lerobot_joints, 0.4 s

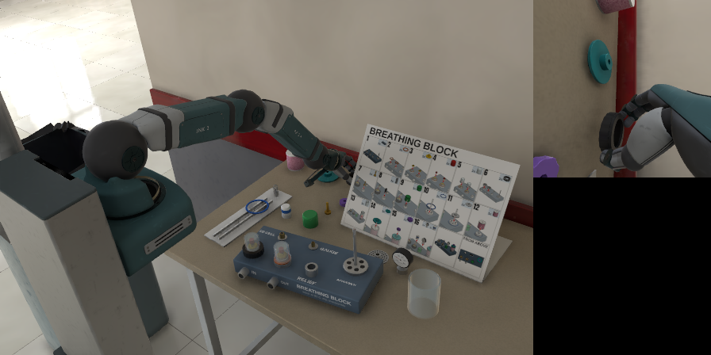R joints -1 95 46 -15 -50, 816 2 47, 43 -45 -78, 78 63 7, 51, tips 15 15 124, 21 82 125, 4 79 125. Torso joints 871. Base. Camera -354 -816 996, 58 61 -54, 66 -74 -12
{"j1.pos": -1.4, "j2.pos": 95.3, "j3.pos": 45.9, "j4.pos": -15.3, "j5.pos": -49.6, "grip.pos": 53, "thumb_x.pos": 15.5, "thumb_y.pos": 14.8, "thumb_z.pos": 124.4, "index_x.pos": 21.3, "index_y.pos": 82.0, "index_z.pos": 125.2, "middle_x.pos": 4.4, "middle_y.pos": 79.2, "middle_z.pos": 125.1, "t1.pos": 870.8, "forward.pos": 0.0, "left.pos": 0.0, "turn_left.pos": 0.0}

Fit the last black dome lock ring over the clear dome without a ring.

{"j1.pos": -1.0, "j2.pos": 80.4, "j3.pos": 74.0, "j4.pos": -28.2, "j5.pos": -49.7, "grip.pos": 37, "thumb_x.pos": 15.6, "thumb_y.pos": 19.0, "thumb_z.pos": 124.2, "index_x.pos": 20.8, "index_y.pos": 77.1, "index_z.pos": 124.7, "middle_x.pos": 4.9, "middle_y.pos": 79.2, "middle_z.pos": 125.1, "t1.pos": 870.8, "forward.pos": 0.0, "left.pos": 0.0, "turn_left.pos": 0.0}
